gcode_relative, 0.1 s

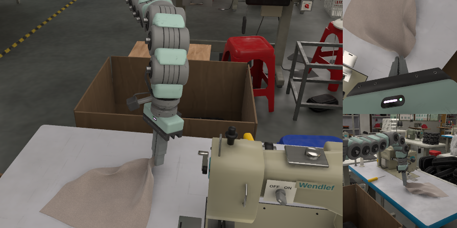R 766 50 40, 9 -11 -99, -75 -67 0, 3. Base. Camera 1447 183 641, -83 -12 -55, -14 99 0

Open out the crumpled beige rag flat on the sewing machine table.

G91 G1 X-8.3 Y3.3 Z-5.6 A1.4 B1.3 C0.0 S0.0
